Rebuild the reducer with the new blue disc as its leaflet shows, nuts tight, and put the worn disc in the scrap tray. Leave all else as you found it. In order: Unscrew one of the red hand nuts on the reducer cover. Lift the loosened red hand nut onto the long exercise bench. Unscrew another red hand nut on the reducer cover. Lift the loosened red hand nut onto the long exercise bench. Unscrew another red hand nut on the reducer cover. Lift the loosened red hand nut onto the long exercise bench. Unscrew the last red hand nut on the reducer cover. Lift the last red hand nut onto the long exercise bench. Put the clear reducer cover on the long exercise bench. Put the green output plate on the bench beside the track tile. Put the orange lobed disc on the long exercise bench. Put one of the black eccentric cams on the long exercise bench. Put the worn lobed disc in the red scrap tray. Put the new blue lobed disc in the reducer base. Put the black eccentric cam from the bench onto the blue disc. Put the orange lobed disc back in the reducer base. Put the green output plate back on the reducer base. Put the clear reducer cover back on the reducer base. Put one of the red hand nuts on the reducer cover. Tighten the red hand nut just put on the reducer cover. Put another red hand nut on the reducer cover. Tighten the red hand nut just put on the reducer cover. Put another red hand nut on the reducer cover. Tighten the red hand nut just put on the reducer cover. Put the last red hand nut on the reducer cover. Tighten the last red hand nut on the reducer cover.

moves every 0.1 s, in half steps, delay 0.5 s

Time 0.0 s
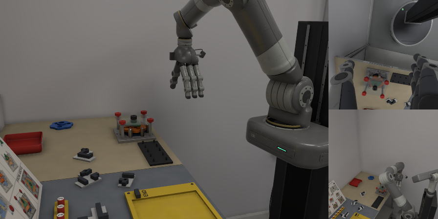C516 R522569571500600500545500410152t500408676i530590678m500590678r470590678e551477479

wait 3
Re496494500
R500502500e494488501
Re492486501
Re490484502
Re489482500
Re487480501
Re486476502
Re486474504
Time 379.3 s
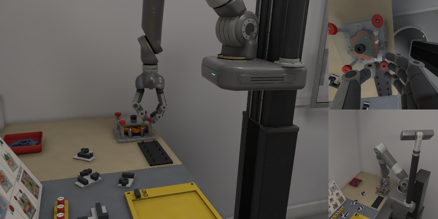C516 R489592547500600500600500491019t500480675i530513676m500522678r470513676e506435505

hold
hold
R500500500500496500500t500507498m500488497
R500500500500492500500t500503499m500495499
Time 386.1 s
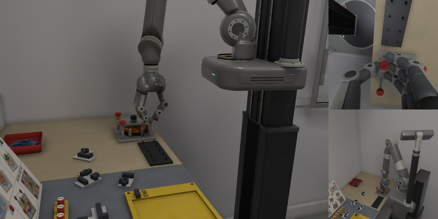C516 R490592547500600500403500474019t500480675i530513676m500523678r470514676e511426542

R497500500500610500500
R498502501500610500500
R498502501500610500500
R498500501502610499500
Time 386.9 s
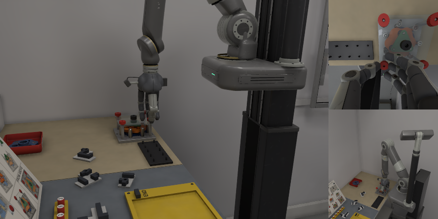C516 R489592546500600499488501599019t500480675i530512676m500523678r470513676e509427530

R500502503502610499500
R501500502500610500500
R501500502500610500500
R501502502502608499500
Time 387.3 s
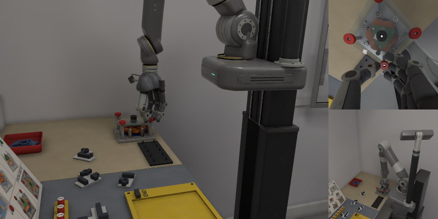C516 R489592546500600499574501567019t500481675i530512676m500523679r470513676e507430517

R501500502502602499500
R501500502500582500500
R501500502500556500500
R500500500500530500500
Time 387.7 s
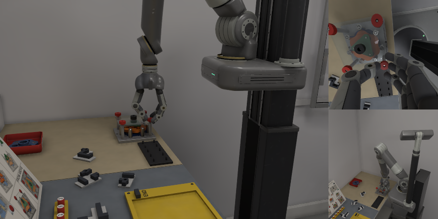C516 R488592546500600499600500499019t500481675i530512676m500523679r470513676e506434508

hold
Rt500505499i500501501m500491498r500501501
Rt500504499i500502501r500502501
Rt500502500m500494499
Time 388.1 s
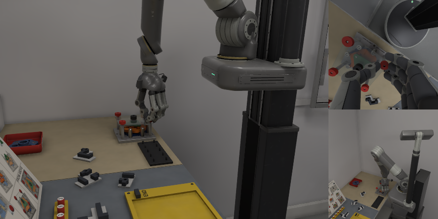C516 R489592547500600500569500427019t500481675i530512676m500523679r470513676e506439498

R500500500500498500500t500501500i500500499m500498500r500500499
R500500500500494500500t500500499m500501499
R500500500500486500500t500499499i500501499m500502499r500501499
R500502500500474500500t500497499i500503500m500503499r500503500
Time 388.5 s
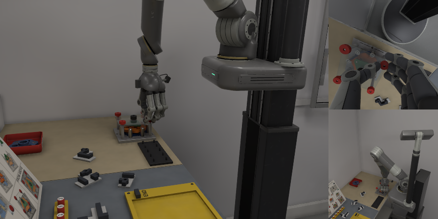C516 R489592547500600500563500422020t500481675i530513677m500523679r470514677e506439497

R499500498500444500500t500496500i500505501m500504500r500505501
R499500498500410500500t500493500i500509501r500509501
R500500497500394500500t500495501i500509502m500500499r500508502
R502500499500392500500i500507501m500499500r500507501
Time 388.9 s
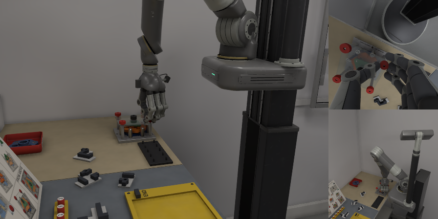C516 R489592547500600500567500426022t500479675i530513676m500525679r470514676e506439498

R502498499500392500500t500498501i500504501m500498500r500504501
R499498498498390501500
R500500497498388501500i500502500
R502500499500386500500
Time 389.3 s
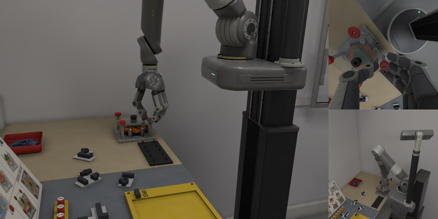C516 R488592547500600500594500467030t500475675i530520677m500528678r470520677e506437502

R502500499500386500500i500501500
R503500500500388500500
R503500500500388500500
R503500500500388500500
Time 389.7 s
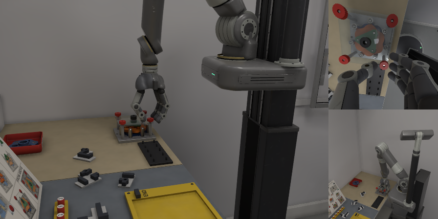C516 R488592546500600500588500548031t500472676i530525678m500526678r470525678e507432512

R501500502500388500500
R501498502499388498500
R501500502499388498500
R501500502498388501500
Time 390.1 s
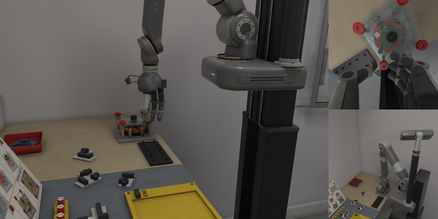C516 R489592546500600500508500600031t500472676i530526678m500526678r470525678e508428526

R501500502498388501500
R501500502500388500500
R501500502500388500500
R500500503500388500500
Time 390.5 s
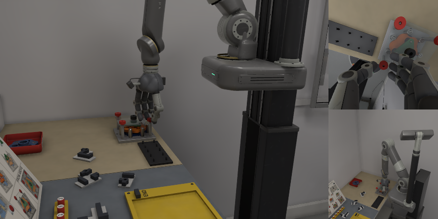C516 R489592546500600500429500570031t500472676i530526678m500526678r470525678e509427534

R500500503500388500500
R498500501500388500500
R498500501500390500500
R498500501500390500500
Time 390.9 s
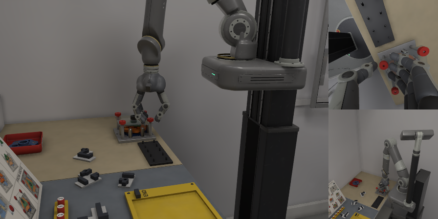C516 R489592546500600500400500491031t500472676i530526678m500526678r470525678e511427541

R498500501500388500500
R498500501500388500500
R497500500500388500500
R499500498501388502500
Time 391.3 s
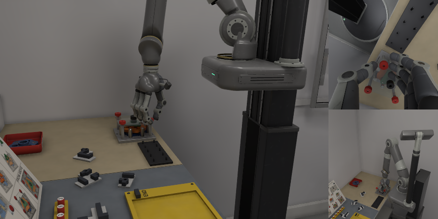C516 R489592547500600500434500424031t500472676i530526678m500526678r470525678e511427545

R499500498501388502500
R499500498500388500500
R499498498500388500500e506504532
R500498500500390500500
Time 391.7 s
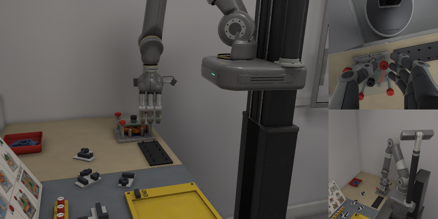C516 R489592547500600499526499403031t500472676i530526678m500526678r470525678e512427552

R499500498500410500500
R499500498500436500500
R500500500500464500500
hold
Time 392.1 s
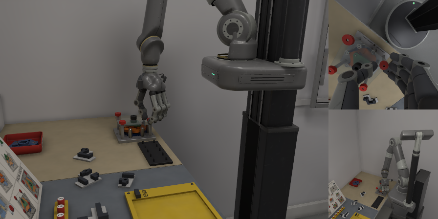C516 R489592547500600500591500458031t500472676i530526678m500526678r470525678e513428558

hold
hold
R500500500500502500500t500506500i500494500m500494500r500494500
R500500500500504500500t500512500i500488500m500487500r500488500
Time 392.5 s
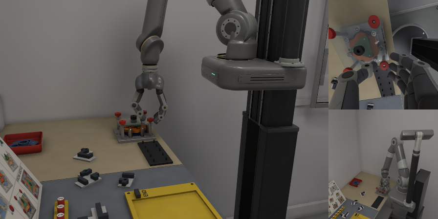C516 R488592547500600500600500507031t500472676i530526678m500526678r470525678e514429562

R500500500500508500500i500488500
R499500498500512500500t500500499i500502500m500500499r500502500
R499500498500528500500t500502497i500504499m500498497r500504499
R498502501500550500500t500506495i500503498m500495496r500502498
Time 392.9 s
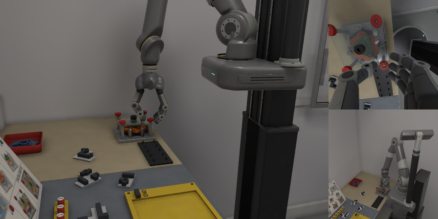C516 R488592547500600500600500509031t500472676i530526678m500526678r470525678e514429563

R500500500500578500500t500507496
R500500500500600500500t500508497i500496499m500491498r500496499
R501498502500610500500
R501498502500610500500t500507498
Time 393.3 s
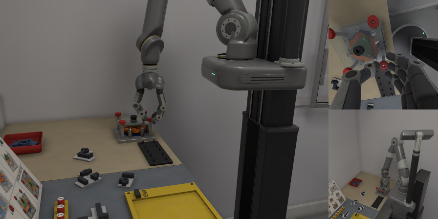C516 R489592546500600500600500496022t500478676i530520678m500523679r470519678e514429561

R501500502500610500500
R500500500500610500500
R502500499500610500500t500507498i500499500m500490497r500499500
R502500499500610500500
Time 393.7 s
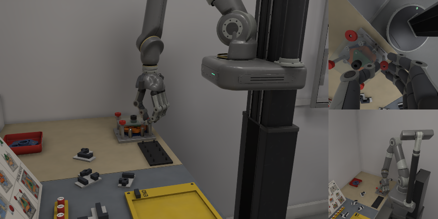C516 R489592547500600500573500432020t500480674i530517676m500523678r470517676e513428556

R502500499500610500500
R500500500500610500500t500508498
R500500500500610500500
R499500498500610500500m500490497
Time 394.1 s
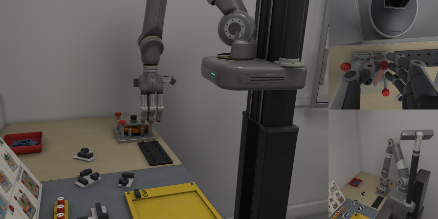C516 R489592547500600500497500400019t500480674i530516676m500523679r470516676e512427550

R499500498500610500500i500499500r500499500
R499500498500610500500m500489497
R499500498500610500500t500509497
R499500498500610500500e496502471
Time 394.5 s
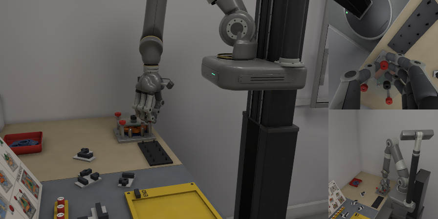C516 R489592547500600500430500429019t500480675i530515676m500523679r470515676e511427546

R499500498500610500500
R497500500500610500500
R498500501500610500500
R498500501500610500500
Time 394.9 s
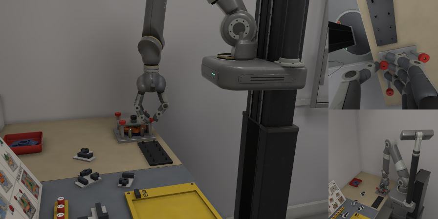C516 R490592546500600500401500517019t500480675i530515676m500522679r470514676e510427540

R498502501500610500500
R498502501500610500500
R498500501500610500500
R498500501500610500500
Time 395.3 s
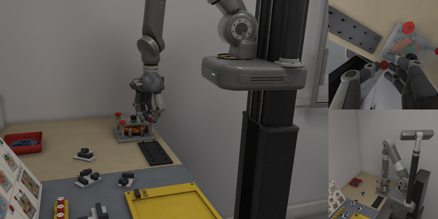C516 R489592546500600500439500579019t500480675i530515676m500522679r470514676e510427535

R498500501502610499500
R498500501502610499500
R498502501500608500500
R500502503500610500500
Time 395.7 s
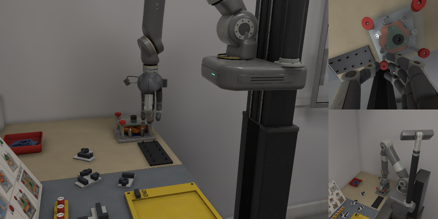C516 R489592546500600499520501598019t500480675i530515676m500522679r470514676e508428528

R501500502500610500500
R501500502502610499500
R501502502502608499500
R501500502500602500500
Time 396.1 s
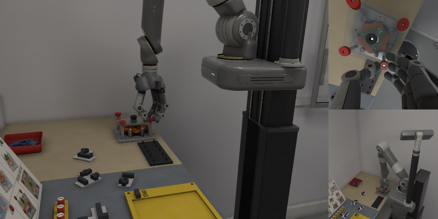C516 R488592546500600500591500541019t500481675i530515676m500523679r470514676e507432514

R501500502500582500500
R500502500500556500500i500499500m500488496r500499500
R500500500500530500500
hold
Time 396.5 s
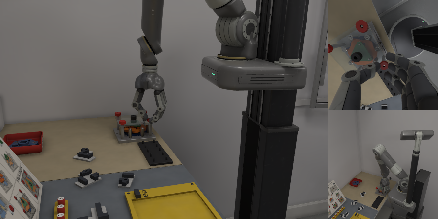C516 R488592547500600500591500458019t500481675i530515676m500523679r470514676e506436503

hold
R500500500500498500500t500507498m500490497
R500500500500494500500t500503499m500496499
R499500498500484500500t500499500i500501500m500501500r500501500
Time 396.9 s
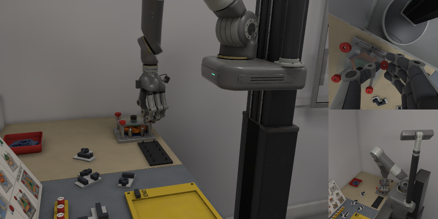C516 R489592547500600500564500423019t500481675i530514676m500523679r470514676e505439498

R499500498500472500500t500498500i500502500m500502500r500502500
R499500498500440500500t500497500i500504500m500503500r500504500
R499500498500410500500t500496500i500505500m500504500r500505500
R502500499500396500500t500493500i500508501m500504499r500509501
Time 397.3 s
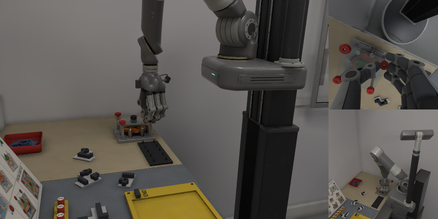C516 R489592547500600500564500423019t500480675i530514676m500523679r470513676e505439498

R502500499500392500500i500508501m500501499r500508501
R500500497500392500500i500506501m500499499r500507501
R499500498500392500500i500504501r500504501
R500500500500390500500i500502501
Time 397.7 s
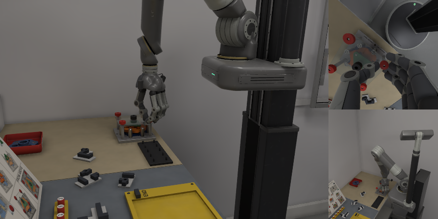C516 R488592547500600500591500458026t500477675i530517676m500526679r470516676e506437502

R502498499498388501500m500499500r500501501
R503498497498386501500
R503500500500386500500
R503500500500388500500
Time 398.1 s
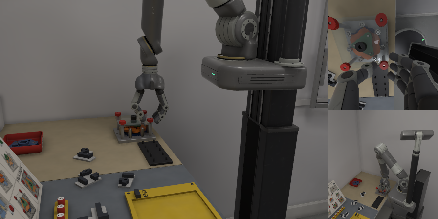C516 R489592546500600500596500529032t500472675i530524677m500527678r470524677e506433509

R502500499500388500500
R503500500500386500500
R501500502499386498500
R501500502499386498500
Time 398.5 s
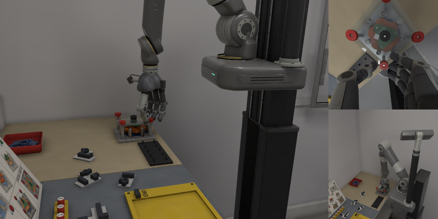C516 R489592546500600500529500596032t500471675i530526678m500527678r470526678e508429523

R501500502500386500500
R503500503500388500500
R501500502500388500500
R501500502500388500500
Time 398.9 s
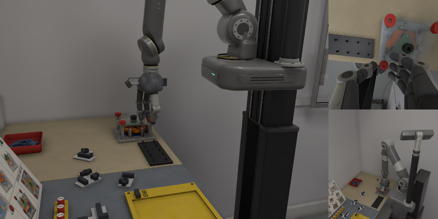C516 R489592546500600500455500589032t500471675i530526678m500526678r470526678e509427531

R500498503500388500500
R500498503500386500500
R498500501500386500500
R498500501500388500500
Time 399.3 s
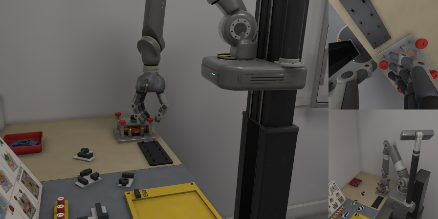C516 R489592546500600500402500522032t500471675i530526678m500526678r470526678e510427538

R498500501500388500500
R498500501500386500500
R497500500500386500500
R497500500500388500500
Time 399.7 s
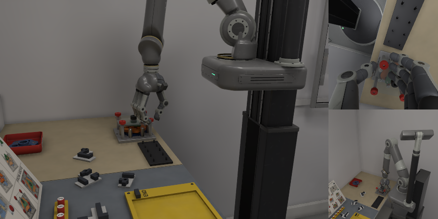C516 R489592547500600500428500430032t500471675i530526678m500526678r470526678e511427544

R497500500500388500500
R499500498500388500500
R500500500500388500500
R499500498500404500500
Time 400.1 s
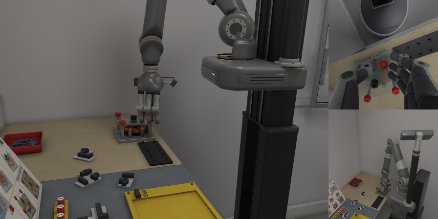C516 R489592547500600500508500400032t500471675i530526678m500526678r470526678e512427550

R499500498500434500500
R500500500500464500500
R500500500500486500500e499498493
hold
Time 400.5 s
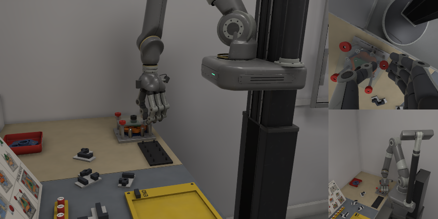C516 R489592547500600500575500434032t500471675i530526678m500526678r470526678e513428555

hold
Rm500499500r500499500
R500500500500502500500t500508500i500491500m500490500r500491500
R500500500500504500500t500511500i500489500m500488500r500488500
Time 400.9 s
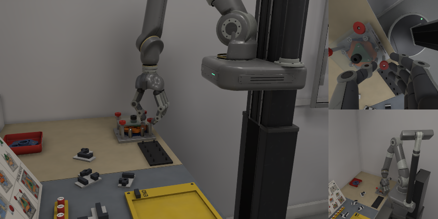C516 R489592547501600500596499472032t500471675i530526678m500526678r470526678e513428560

R500500500500508500500t500511500i500489500m500493500
R498500501501512502500t500501500i500495500m500501499
R498500501500528500500t500502499i500500499m500494498r500500499
R500500500500550500500t500507497i500499499m500489497r500498499
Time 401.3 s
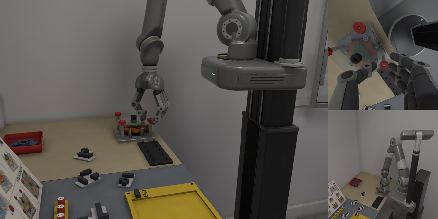C516 R489592547500600500596499472029t500472675i530524678m500525678r470524678e513428558

R501500502500578500500t500514495i500496498m500486497r500495498
R500500500500600500500t500515494i500495498m500486496r500494498
R501500502500610500500i500495498r500495498
R501500502500612500500m500485495r500497499
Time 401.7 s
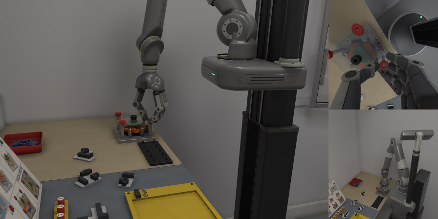C516 R489592547500600500592500460023t500478676i530515678m500524679r470514678e513428557

R502500499500612500500
R502500499500612500500m500484495
R502500499500610500500
R502500499502610499500
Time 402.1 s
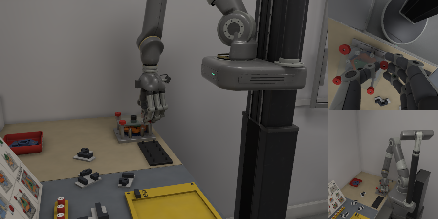C516 R489592547500600500544500410019t500480675i530511676m500523680r470509676e512427552

R500500497502612499500
R499500498500612500500
R499500498500610500500
R499500498500610500500
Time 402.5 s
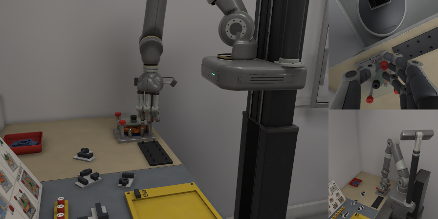C516 R489592547500600499470499405019t500480675i530509675m500523679r470508675e512427548

R499500498500612500500
R499500498500612500500
R497500500500610500500
R497500500500610500500
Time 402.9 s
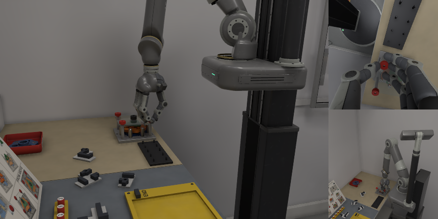C516 R490592547500600500404500471019t500480675i530509675m500523679r470508675e510427542

R497500500500612500500
R497500500500612500500
R498500501499610498500
R498500501499610498500
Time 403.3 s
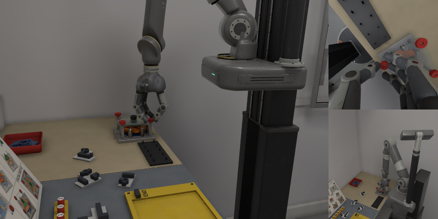C516 R490592546500600500410500544019t500480675i530509675m500523679r470508675e510427539

R498500501502612499500e491512444
R498502501502612499500
R500502503500612500500
R500500503500612500500
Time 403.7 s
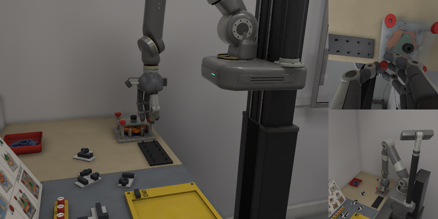C516 R489592546500600500475500597019t500480675i530509675m500523679r470508675e509427532

R501502502500610500500
R501502502500610500500
R503502500500610500500
R501502502500608500500
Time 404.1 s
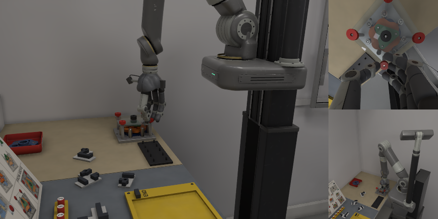C516 R489592546500600500557500582020t500480675i530509675m500523680r470508675e507429521

R503502500499608498500
R503502500499606498500t500510497m500482494
R500504497499586498500
R502504499502560499500
